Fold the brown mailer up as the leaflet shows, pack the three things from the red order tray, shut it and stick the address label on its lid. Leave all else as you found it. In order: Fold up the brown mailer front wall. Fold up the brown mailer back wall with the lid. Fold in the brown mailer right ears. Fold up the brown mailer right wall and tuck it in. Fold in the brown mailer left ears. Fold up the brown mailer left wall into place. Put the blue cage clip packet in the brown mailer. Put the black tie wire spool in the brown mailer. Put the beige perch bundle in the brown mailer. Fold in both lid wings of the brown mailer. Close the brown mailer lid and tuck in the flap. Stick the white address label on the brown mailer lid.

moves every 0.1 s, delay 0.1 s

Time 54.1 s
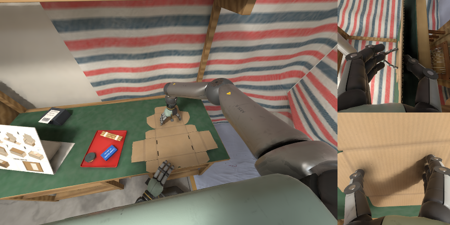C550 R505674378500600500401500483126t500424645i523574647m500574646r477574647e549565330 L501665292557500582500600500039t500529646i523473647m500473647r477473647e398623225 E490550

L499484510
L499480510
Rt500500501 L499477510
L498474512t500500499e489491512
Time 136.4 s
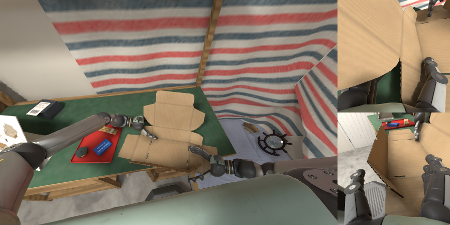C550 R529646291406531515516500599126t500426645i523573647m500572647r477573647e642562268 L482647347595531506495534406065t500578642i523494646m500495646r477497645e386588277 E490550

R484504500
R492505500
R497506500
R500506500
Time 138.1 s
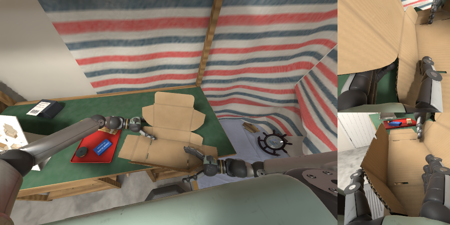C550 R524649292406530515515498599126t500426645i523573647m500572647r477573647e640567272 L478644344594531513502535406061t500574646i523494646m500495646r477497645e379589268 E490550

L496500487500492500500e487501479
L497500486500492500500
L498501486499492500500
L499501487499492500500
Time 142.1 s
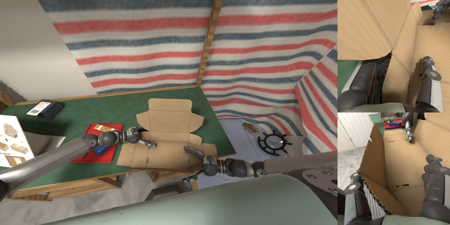C550 R524649292406530515515499599126t500423644i523576646m500576646r477574646e640567273 L476648335590531532522530407062t500575646i523502642m500495646r477497645e373591254 E490550

R503498500t500491495i500508495m500508495r500517489 L499509497t500500499
R505494500t500494496r500513491 Lt500502498
R506492499r500503499 Lt500506496
R511492499r500496503 Lt500509495
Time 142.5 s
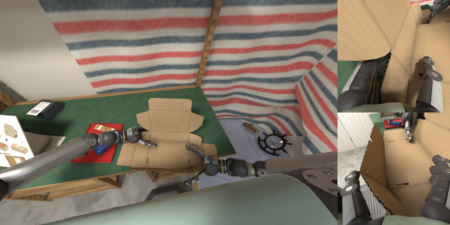C550 R526648292406531514515500599126t500415639i523584640m500584640r477591635e641564271 L476648335589532531522529407061t500574645i523502642m500495646r477497645e373591254 E490550

R515493499500499500500r500494505 Lt500512495
R522496500500497500500r500495503
R528498501500497500500
R533498502500497500500
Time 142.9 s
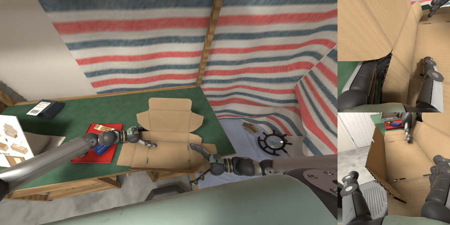C550 R534645292406531512513500599126t500413638i523585640m500585640r477586640e644558265 L476648335589532531522529407064t500577645i523502642m500495646r477497645e373591254 E490550

R536499503500497500500
R535499507500497500500
R532499512500497500500
R524500517500497500500
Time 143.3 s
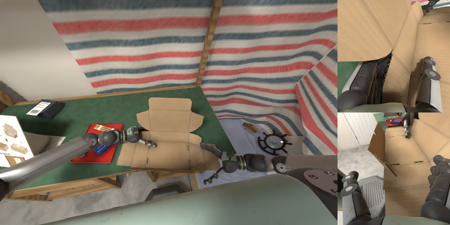C550 R549645295405531508509500600126t500413638i523585640m500585640r477585640e645552260 L476648336589532531522529407064t500577645i523502642m500495646r477497645e373591254 E490550

R517500522500497500500
R507500522
R499501520500498500500
R491501515
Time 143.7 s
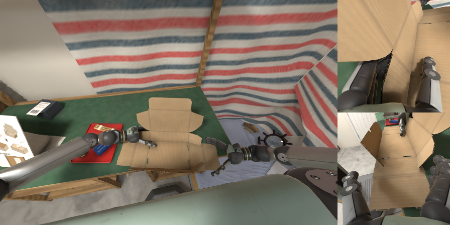C550 R555645303405531505505500600126t500413638i523585640m500585640r477585640e644554263 L476648335589532531522529407064t500577645i523502642m500495646r477497645e373591254 E490550

R487501510
R483501504
R483501500
R488500499
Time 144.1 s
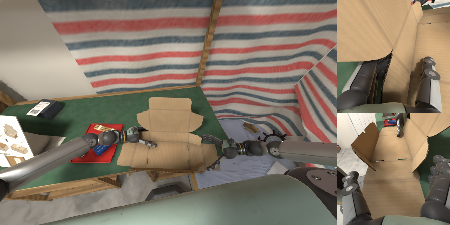C550 R549646307405531504504500600126t500413638i523585640m500585640r477585640e643557267 L476648335589532532522529407064t500577645i523502642m500495646r477497645e373591254 E490550

hold
hold
hold
R495500499t500503502i500497502m500497502r500497502 Lt500493501
R490500499t500506504i500493504m500494504r500493504 Lt500495500
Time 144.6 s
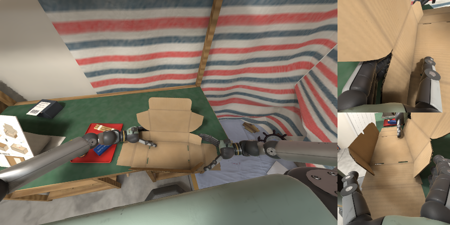C550 R547646307405531504504500600126t500413638i523585640m500585640r477585640e643557267 L476648335589532532522529407064t500577645i523502642m500495646r477497645e373591254 E490550

R488499498t500509506i500490506m500491506r500490506 Lt500497499
R491499498t500511506i500489505m500489505r500489505 Lt500500498
R492499498t500512504i500501499m500488503r500489503 Lt500505498
R492500497t500510502m500488501r500490501 Lt500502501
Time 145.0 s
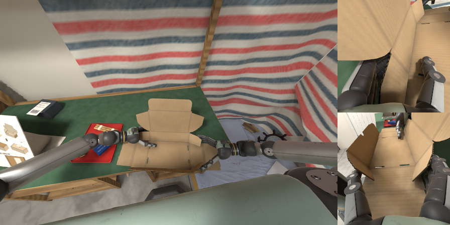C550 R543646307405531504504500600126t500422644i523576645m500574646r477574646e643559269 L476648335589532531522529407060t500573644i523502642m500495646r477497645e373591254 E490550

R492500497m500490501r500490501
R493499497m500500501r500490500
R493499498t500489496i500502499m500502500r500490500
R493500498t500503502i500499501m500495501r500499501
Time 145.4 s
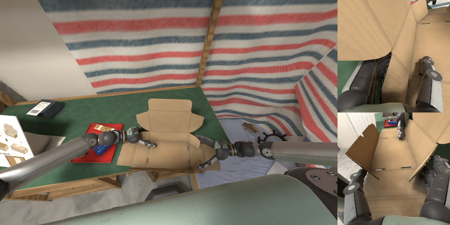C550 R540646306405531504504500600121t500430645i523581642m500568647r477561647e643559269 L476648335589532531522529407061t500574646i523502642m500495646r477497645e373591254 E490550

R492500498
R492500498t500510503i500497501r500502500
R490500498t500506502i500498501m500494501
R489500499t500504501r500499500
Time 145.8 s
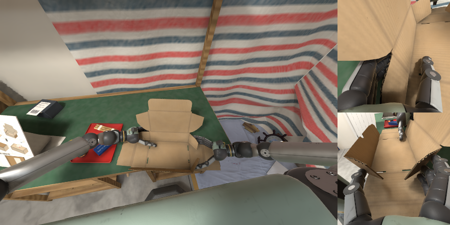C550 R537646305405531504504500600116t500431646i523580643m500565647r477561647e642561270 L476648335589533531521529407061t500574646i523502642m500495646r477497645e373591254 E490550

R488500499t500504501i500498501r500499500
R487500498t500505501i500497502m500496501
R490500499t500505501i500496502m500496501r500498501
Rt500506501i500494503m500496501r500497501 L499508498
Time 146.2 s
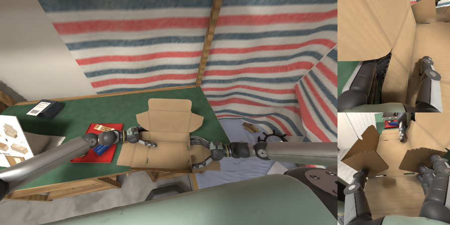C550 R533646305405531504504500600108t500434647i523582642m500561647r477560647e641562272 L476648335589533531521529407061t500574646i523502642m500495646r477497645e373591254 E490550

R496500500t500507501i500493503r500496500
Rt500507501i500492503m500497500
Rt500507501i500492504m500497500r500497500
Rt500507500i500492503m500496499r500497500
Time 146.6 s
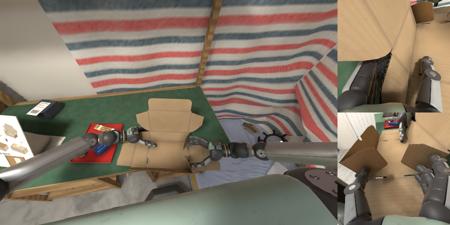C550 R533646305405531504505500600099t500440648i523578644m500557648r477556648e641562272 L476648335590533530521529407061t500574646i523502642m500495646r477497645e373591254 E490550

Rt500507500i500493503m500496500r500496500
Rt500509500i500491504m500494500r500494500
Rt500509500i500491504m500494500r500494500
R499500500500500500500t500509499i500491503m500494500r500494500
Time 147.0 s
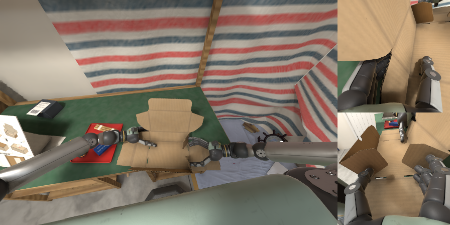C550 R533646305405531504504500600086t500448648i523571647m500551648r477551648e641562272 L476648335590532531521529407061t500574646i523502642m500495646r477497645e373591254 E490550

Rt500509499i500492502m500494500r500494500
R499500499t500509499i500492501m500495500
Rt500510498i500492500m500496499r500496499
Rt500510498i500492500r500497500
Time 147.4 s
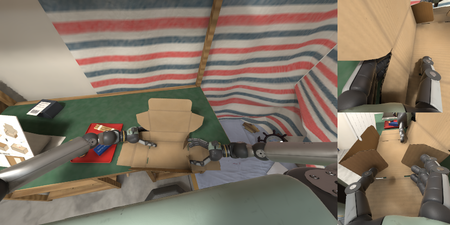C550 R533647305405530504504500600070t500457647i523561650m500545648r477545648e641563272 L476648335590532531521529407061t500574646i523502642m500495646r477497645e373591254 E490550

Rt500509498i500492499m500498500
Rt500502499m500501500r500501500
Rt500494500i500492498m500504500r500504500
Rt500489501i500496498m500506500r500506500
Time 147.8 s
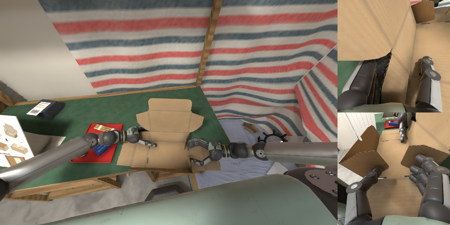C550 R533647305405531504504500600061t500465645i523552649m500543647r477543647e641563272 L476648335590532531521529407061t500574646i523502642m500495646r477497645e373591254 E490550

Rt500488501i500499499m500506500r500506500
Rt500490500i500503499m500505500r500505500
Rt500492500m500504500r500504500
Rt500493499i500504499
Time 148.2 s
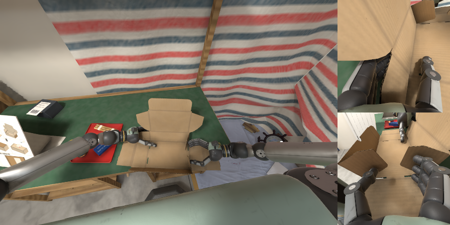C550 R533647305405531504504500600078t500454646i523549647m500550647r477550647e641563272 L476648335590532531521529407061t500574646i523502642m500495646r477497645e373591254 E490550

hold
Rt500495500m500502500r500502500
R498499500t500496500i500502500r500502499
R494498500
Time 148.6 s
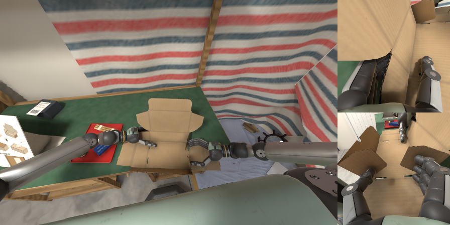C550 R533647305405531504504500600085t500449645i523551646m500552647r477552647e641563272 L476648335590532531521529407061t500574646i523502642m500495646r477497645e373591254 E490550

R489497500i500502500e498501507
R485496499t500498500
R485495499
R485497498
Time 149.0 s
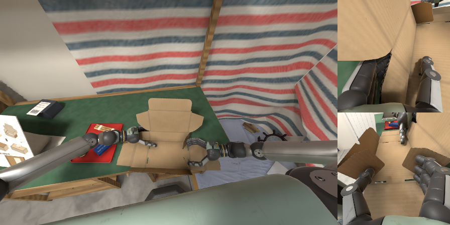C550 R528645305405530504504500600088t500447645i523553647m500553647r477553647e640563275 L476648335590532530521529407061t500574646i523502642m500495646r477497645e373591254 E490550

R486499499
R486499500
R488499500r500501500
R493500500
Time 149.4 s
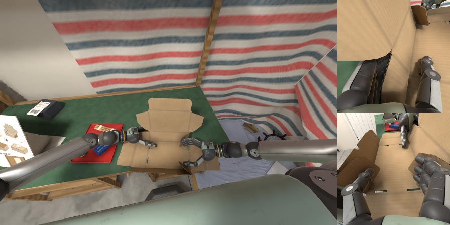C550 R523645305405531504504500600089t500446645i523553647m500553647r477553646e639566277 L476648335590532531521529407061t500574646i523502642m500495646r477497645e373591254 E490550

hold
hold
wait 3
R500501500
hold
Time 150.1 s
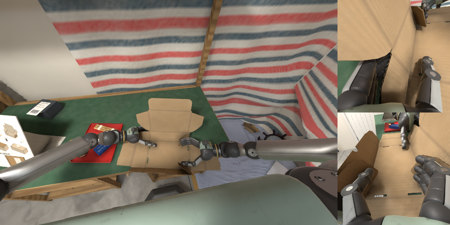C550 R522645305405531504504500600089t500446645i523553647m500553647r477553646e639566278 L476648335590532531522529407061t500574646i523502642m500495646r477497645e373591254 E490550

hold
R501500500t500502500i500499500m500495500r500495501
R510499499t500519499i500496501m500479499r500479500
R521499499t500530496i500489500m500473497r500474498
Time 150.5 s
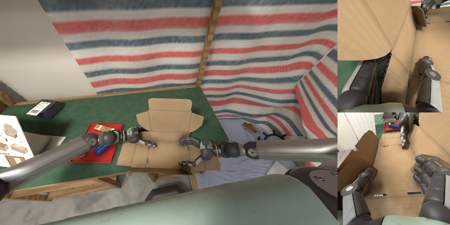C550 R523645305405531504504500600078t500450645i523552647m500546647r477546647e639565277 L476648335590532531522529407061t500574646i523502642m500495646r477497645e373591254 E490550

R526498498t500538492i500484500m500473496r500473496
R527498498t500531491i500485499m500482496r500481496
R528499497504499501500t500522493i500484498m500491499r500491499
R530498497508499501500t500505499m500501501r500501501
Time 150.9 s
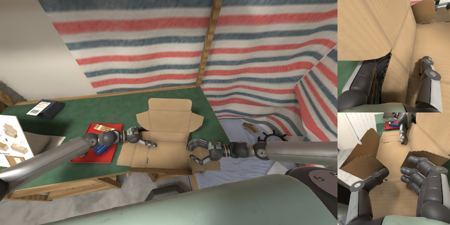C550 R535645304405530504504498600015t500487638i523534646m500520643r477519643e642560270 L476648335590532531522529407061t500574646i523502642m500495646r477497645e373591254 E490550

R531496496512498501500t500480506i500497500m500511503r500512503
R533495495515497501500t500475508i500505502m500515503r500515503
R531494494517497502500t500478506r500512502
R528494493517497502500t500487502i500505501
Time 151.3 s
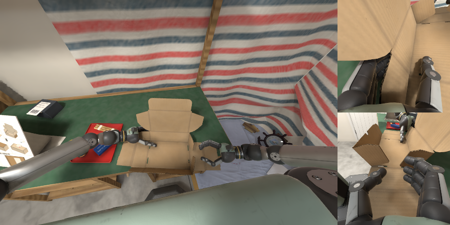C550 R549642303404527507501477597046t500469645i523533647m500532647r477533647e645554263 L476648335590532531522529407061t500574646i523502642m500495646r477497645e373591254 E490550

R524495493517497502500t500494500m500503500r500503500
R522496494517497502500
R521497494517497502500
R520499494518498502500
